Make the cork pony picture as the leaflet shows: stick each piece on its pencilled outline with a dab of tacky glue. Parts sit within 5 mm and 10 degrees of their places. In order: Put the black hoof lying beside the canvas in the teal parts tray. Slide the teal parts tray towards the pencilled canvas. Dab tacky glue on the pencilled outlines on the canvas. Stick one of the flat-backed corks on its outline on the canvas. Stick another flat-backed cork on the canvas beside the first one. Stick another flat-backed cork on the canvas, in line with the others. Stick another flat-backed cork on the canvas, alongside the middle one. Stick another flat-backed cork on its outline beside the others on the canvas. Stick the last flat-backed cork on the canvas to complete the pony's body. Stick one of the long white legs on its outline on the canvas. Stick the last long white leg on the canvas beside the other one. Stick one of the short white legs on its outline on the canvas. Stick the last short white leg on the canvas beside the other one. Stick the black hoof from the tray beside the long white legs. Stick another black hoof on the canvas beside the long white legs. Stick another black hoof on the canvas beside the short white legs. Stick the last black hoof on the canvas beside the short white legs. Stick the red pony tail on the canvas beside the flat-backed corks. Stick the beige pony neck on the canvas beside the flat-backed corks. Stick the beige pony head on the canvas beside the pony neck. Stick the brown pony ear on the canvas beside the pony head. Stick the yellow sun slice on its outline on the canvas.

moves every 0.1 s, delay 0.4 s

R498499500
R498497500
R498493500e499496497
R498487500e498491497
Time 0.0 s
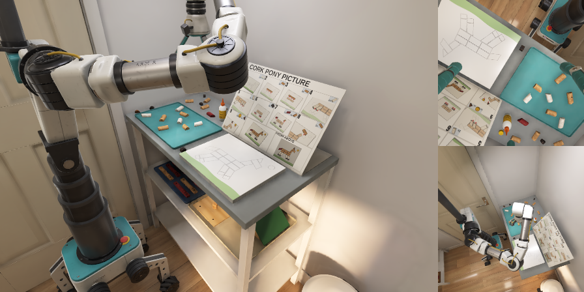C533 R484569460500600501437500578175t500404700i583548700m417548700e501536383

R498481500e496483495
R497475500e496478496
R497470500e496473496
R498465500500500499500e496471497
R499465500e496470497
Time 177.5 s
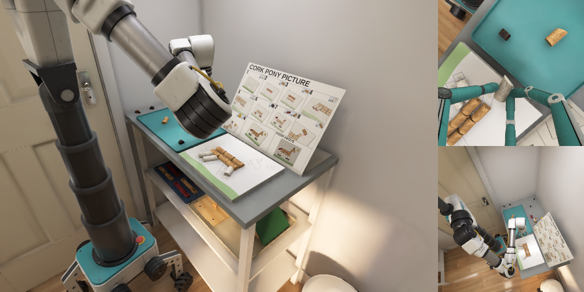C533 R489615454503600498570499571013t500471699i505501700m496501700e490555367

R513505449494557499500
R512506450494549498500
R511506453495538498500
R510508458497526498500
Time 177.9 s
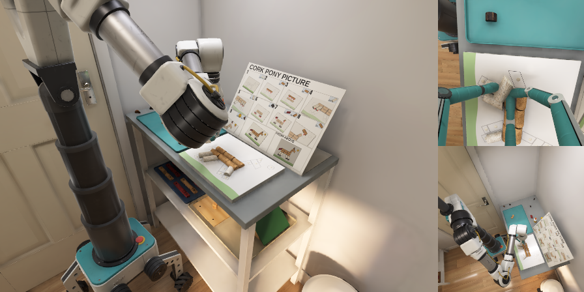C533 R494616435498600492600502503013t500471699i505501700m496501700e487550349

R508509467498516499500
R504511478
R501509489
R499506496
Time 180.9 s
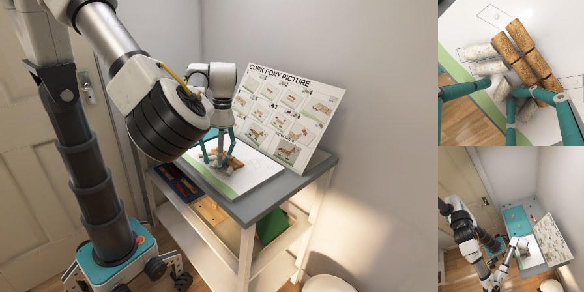C533 R499627414495599489588499452030t500456699i508506699m491505700e479545334

R498487500t500501500i505499503
R492482503501500500500i506500503
R482483506504499498500i500501500
R470489510507499497500i497501498
R463495511509499496500t500499501i496501498
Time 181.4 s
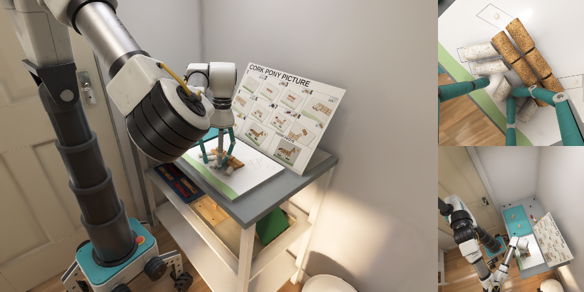C533 R499626414495599489588499452033t500454699i512504701m491505700e479544333

R468503511508499497500
R479512507
R493515502
R502512498501500499500
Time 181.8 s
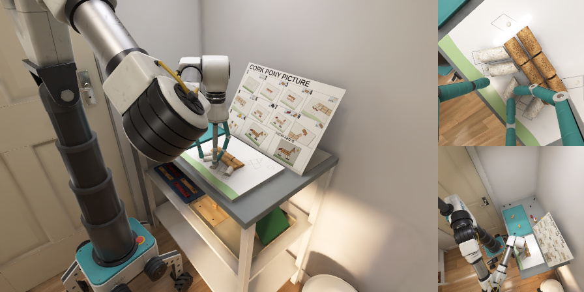C533 R494622416498600493588499452033t500454699i511505700m491505700e479543332

R508506496
R510502495
R512500494
R513499493
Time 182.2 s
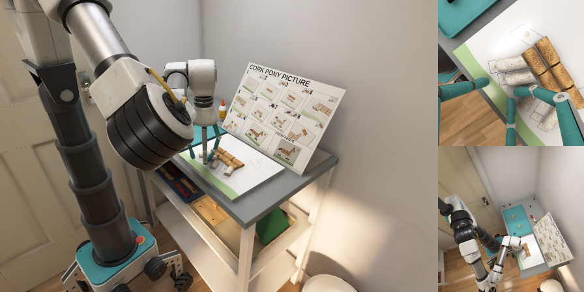C533 R488626418500600499588500453033t500453700i510506700m491505700e473545329

R514499493e508486494
R514499493
R512499494
R509499495
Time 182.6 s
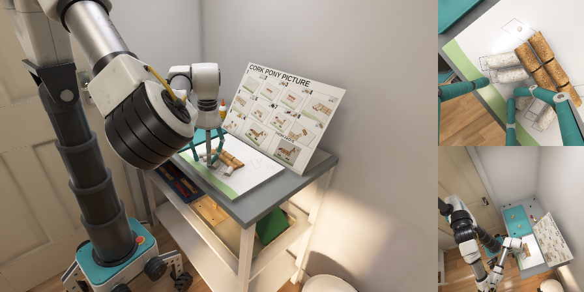C533 R491627417500600499588500453033t500453700i510506700m491505700e474544328

R506499497
R503499498
hold
R500499499
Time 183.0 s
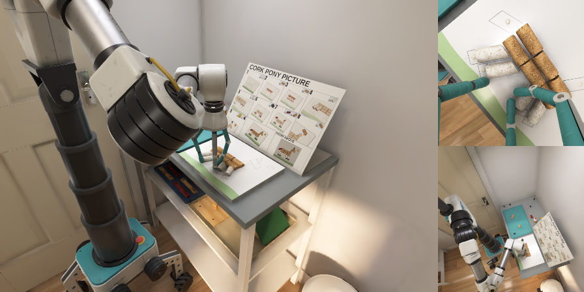C533 R496627414500600499588500453033t500453700i510506700m491505700e476540326

R498497500
R495495502
R492491505
R490486508
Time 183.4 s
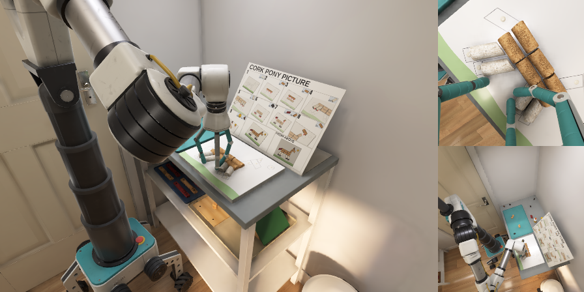C533 R497627414500600499588500453033t500453700i509505700m490505700e476539326

R490484513
R491486517
R493491517
hold
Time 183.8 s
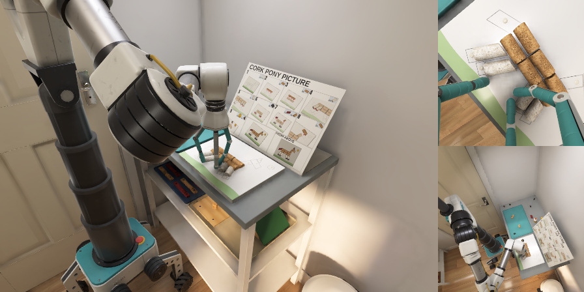C533 R496625415500600499588499453033t500453700i509505700m490505700e477539326

hold
hold
hold
R495497504500499500500
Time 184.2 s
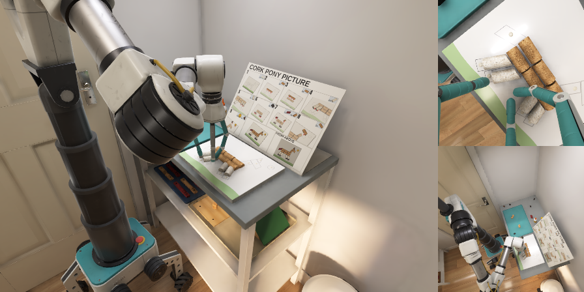C533 R494622419500600499588499453033t500453700i509505700m490505700e477543330

R491496509500496500500
R485493516500487500500
R481491522500477500500
R479490525500463500500
R478490527500451500500
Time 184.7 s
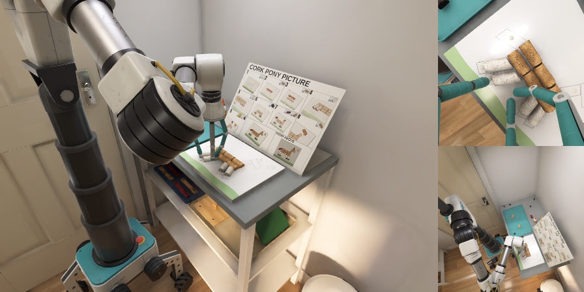C533 R493621420500600499588499453033t500453700i509505700m490505700e477543331

R477491527500442500500
R476492528500437500500
R475493528500434500500
R475494528500433500500
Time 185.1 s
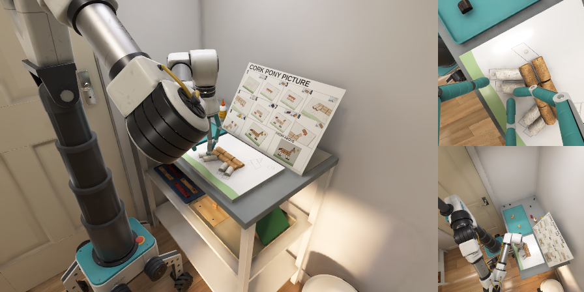C533 R488619426500600499598499479033t500453700i509505700m490505700e481546337

R474496529500433501500
R475498529500433501500
R475501529500433500500
R475503529500433500500
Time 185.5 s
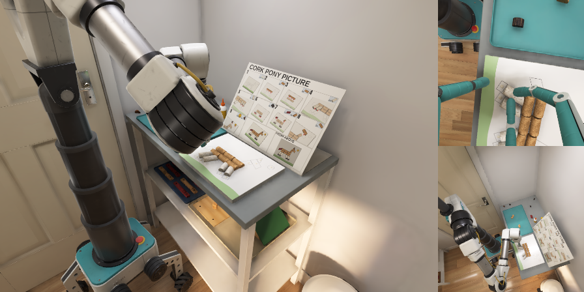C533 R482617434501600500593499537033t500453700i509505700m490505700e485547343

R475506528500433500500
R476507527500435500500
R477509525500440500500
R478510524500447500500
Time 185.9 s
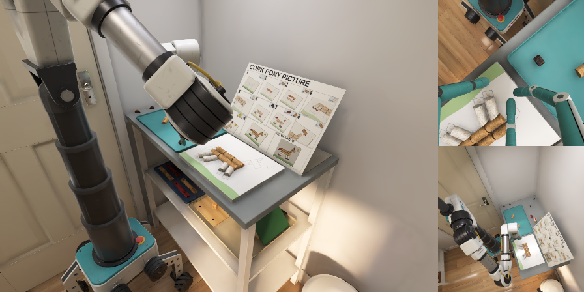C533 R475616443501600500544500590033t500453700i509505700m490505700e490549354

R479512523500457500500
R480514522500468500500
R485515516500481500500
R490513509500490500500
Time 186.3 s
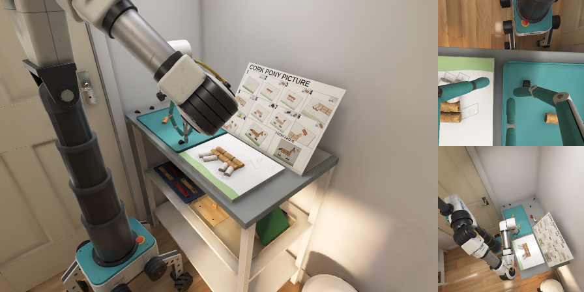C533 R468619451501600500475500597033t500453700i509505700m490505700e493551365

R495509503
hold
hold
hold
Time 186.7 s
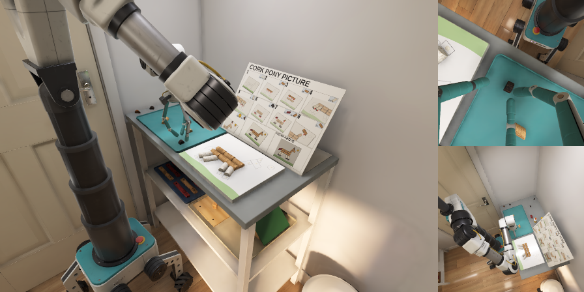C533 R462624459500600500438500578033t500453700i509505700m490505700e493554375

hold
R499507501500502500500t500505500i496497500m505497500
R499513501500503500500
R499516501t500505500i495497500m505497500
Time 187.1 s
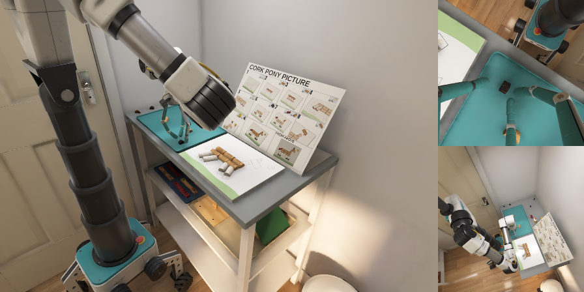C533 R461626459500600501436500577033t500453700i509505700m490505700e493555375

R499512501t500505500i496498500m504498500
Rt500505500
R499503500t500506499
Rt500506500
Rt500505500
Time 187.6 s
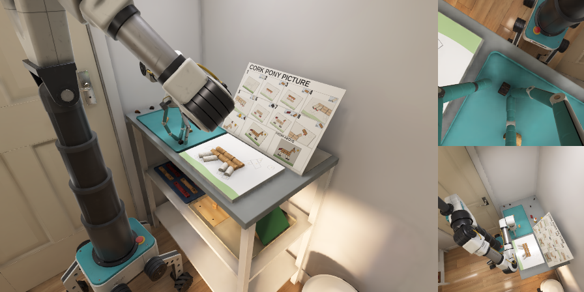C533 R461629459500600500438500578023t500458700i506503700m495503700e492556375

Rt500505500
Rt500505500
Rt500505500
Rt500505500
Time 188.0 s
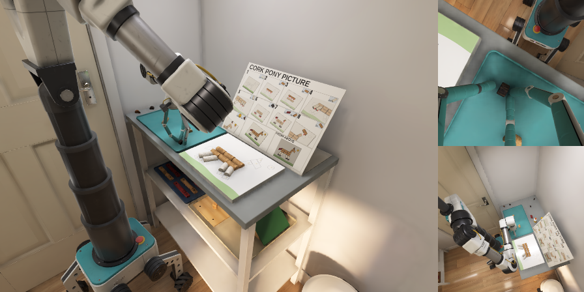C533 R461630460500600501438499578017t500466699i506501700m496501700e491556375

Rt500505500
Rt500505500
Rt500501500m503500499
Rt500504499i491497497m508497497
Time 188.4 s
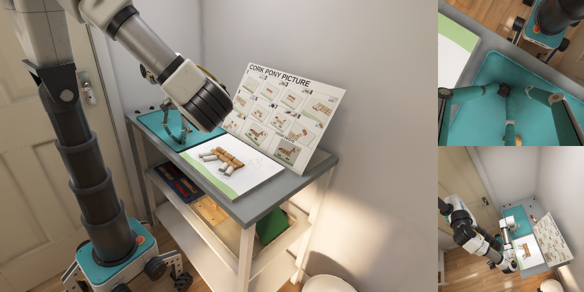C533 R461630460500600501438499578013t500472700i506501700m496501700e491556375

Rt500508497i486494494m513494494
Rt500511496i484493493m516492493
Rt500510497
hold
hold
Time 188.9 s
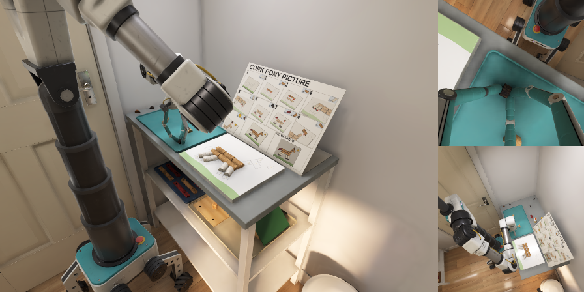C533 R461630460500600501438499578009t500477699i506501700m496501700e491556375

R500497499t500507498i487495495m512494495
R501490498t500505499i489496496m511495496
R504478496500501500500t500504500i491496497m509496497
R508466492500505500500t500503500i492497497m508496497
R513463487500518500500m508497497
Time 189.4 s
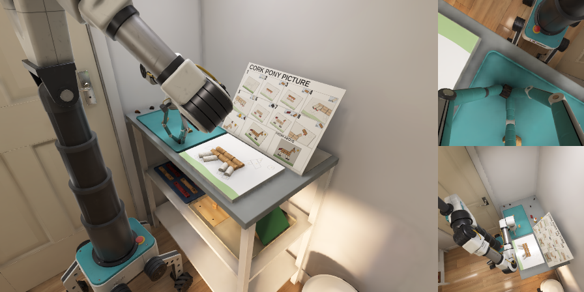C533 R461630460500600501438499578007t500478698i505501699m497501699e491556375

R518466482500532500500t500503499i493498497m507497497
R521476477500547500500i493498498
R522484473500556500500t500502499
R521494469500561500500m506497498
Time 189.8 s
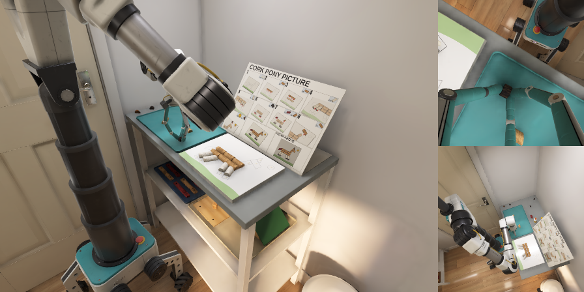C533 R463624458500600501440499580008t500477699i505501700m496501700e494553372

R520499467499564500500i493498498e491489458
R518503466499564500500
R516504465500564499500i494498498
R513504464500563499500
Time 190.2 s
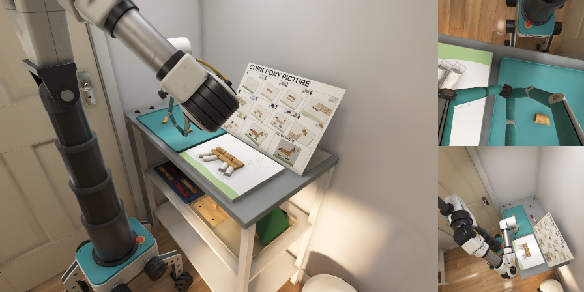C533 R470616451500600501485499599009t500477699i505501700m496501700e493551362

R510503464500562499500m506498498
R507502466500557499500
R504503468500550500500
R503504469500539500500
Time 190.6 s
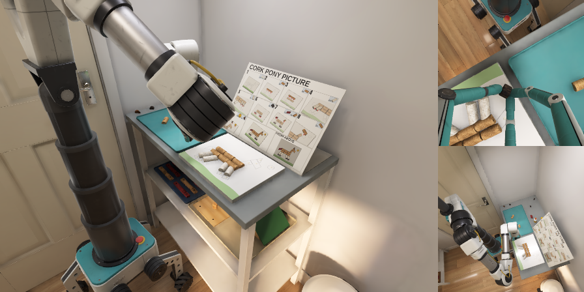C533 R475617440500600500552500585009t500477699i505501700m496501700e489547349

R502505471500529500500
R501507478500518499500
R500508486
R500507493
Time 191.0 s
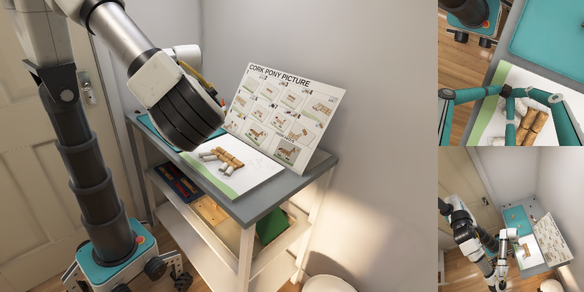C533 R478618431501600500589499545009t500477699i505501700m496501700e485545340

hold
hold
hold
hold
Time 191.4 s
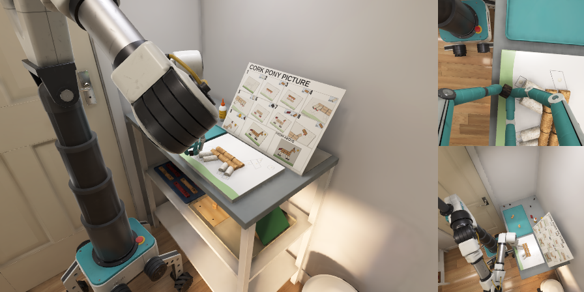C533 R478621423501600500598499520009t500477699i505501700m496501700e483540333

R498507501t500506499i489495496m511495496
R498514502t500509498i486494494m514493494
R498517502500500501500
R499513501i486493494m514493494
R499507501t500508498
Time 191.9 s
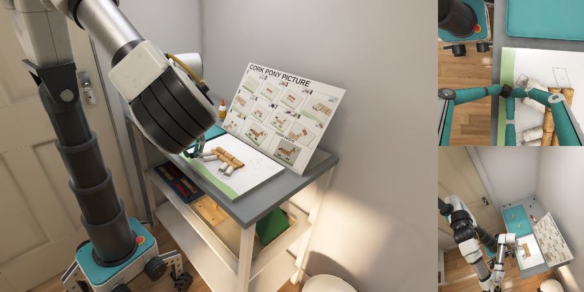C533 R479622422501600500598499520009t500477699i505501700m496501700e482540332

hold
hold
hold
Rt500495500i501502500m498502500
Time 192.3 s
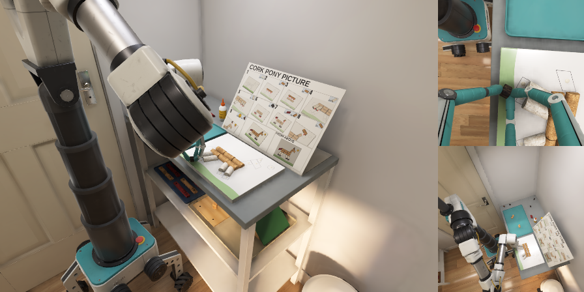C533 R479627423500600500598500520007t500478699i505501700m496501700e481542333

hold
Rt500496500
Rt500495500
Rt500495501i500502500m500502500
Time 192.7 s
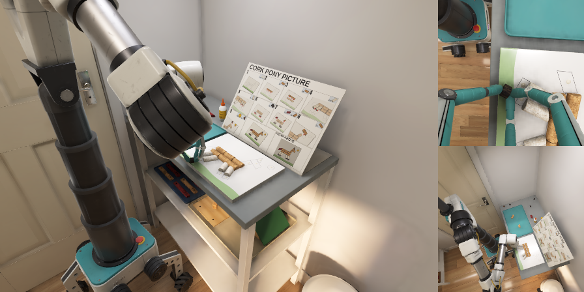C533 R479627423500600500598500520008t500477699i505501700m496501700e481542333

Rt500494501i500503500m500503500
Rt500495500i499504500m500504500
Rm500502500
Rt500498500i499501500
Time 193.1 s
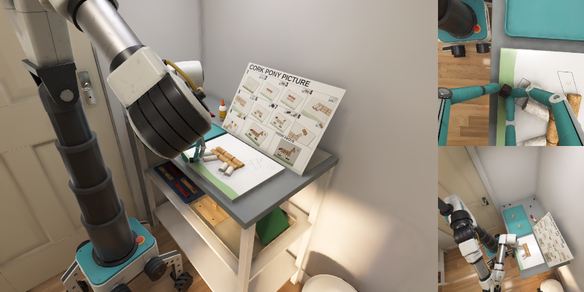C533 R478627423500600500598500520015t500471699i506502700m494502700e481542333

Rt500499500i499499499m501498500
Ri500497499m501497500
Rm501496500
Ri500499500m501496500
hold
R498495500m500499500
R498486500m500502500
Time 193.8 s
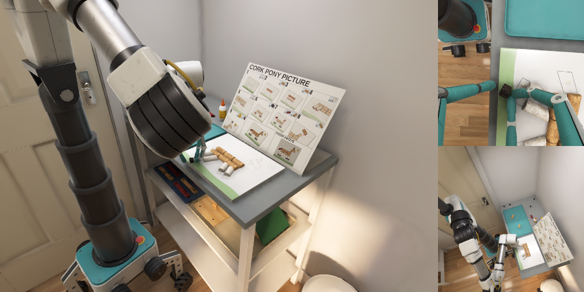C533 R479627423500600500598500520020t500464699i506503699m495503699e481542333

R493481499500499500500m500503500
R484483497500497500500t500499500
R474490495499494500500t500498500
R468497493499493500500
R472504494499494500500
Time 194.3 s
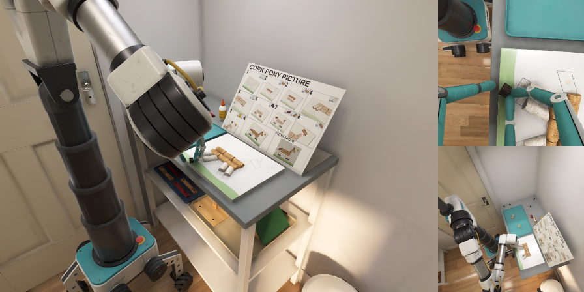C533 R478625423500600500598500520019t500464699i506503699m495502700e481541332

R482512497
R494515499
R502512501
R508506502
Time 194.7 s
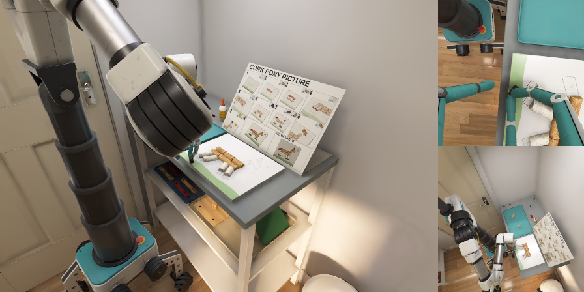C533 R473622421500600499597500524021t500463699i506503699m494503700e480541332

R512501503
R514500503
R514499504
R514499504
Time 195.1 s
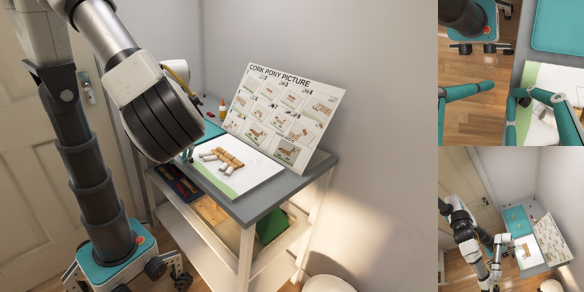C533 R469626420500600499596500527021t500462699i506503699m494503700e478543331

R515499504
R513499503
R511499503
R507499502
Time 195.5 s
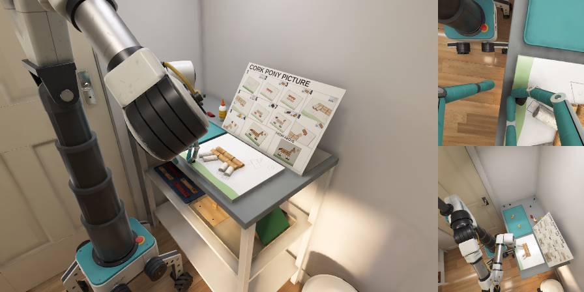C533 R474627421500600499596500527021t500462699i506503699m494503700e480542332

hold
hold
R500499500i498502501
R498499500i499501500
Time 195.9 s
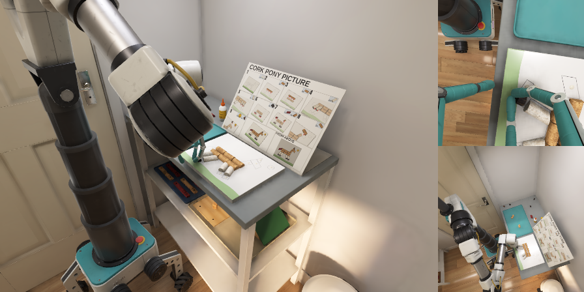C533 R478627422500600499596500527021t500462699i506503699m494503700e481542333

R495499499i499501500
R491495499
R487489500
R484484504
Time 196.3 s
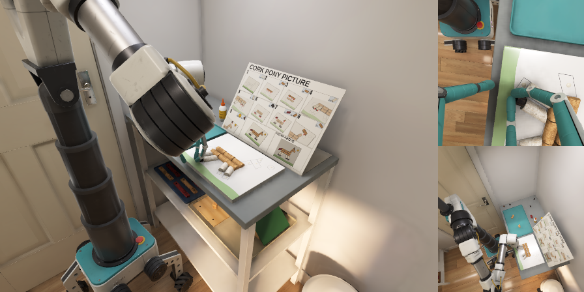C533 R479627422500600499596500527021t500462699i506503700m494504700e482542333

R482484508
R484488509
R489492507
hold
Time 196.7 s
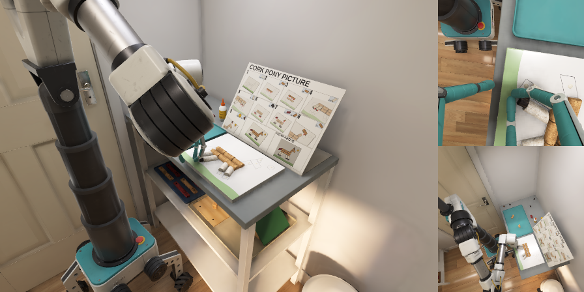C533 R477626422500600499596500527021t500462699i506503700m494504700e481542333

R497498501
hold
hold
hold
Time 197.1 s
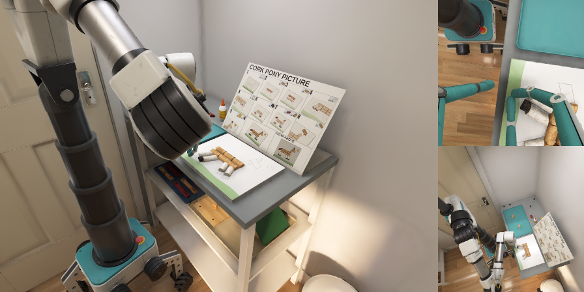C533 R472622424500600499596500527021t500462699i506503700m494504700e480544335

R499499505
R499498512500499500500
R499496525500496500500
R499495537500491500500
R499493551500481500500
R500492561500470500500
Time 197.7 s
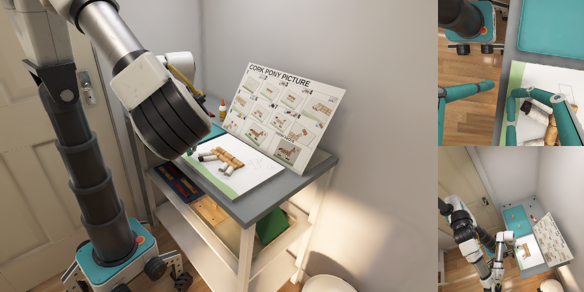C533 R472621425500600499596500527021t500462699i506503700m494504700e480545335

R500491566500458500500
R500490567500450500500
R500490566501444500500
R500490565501442500500
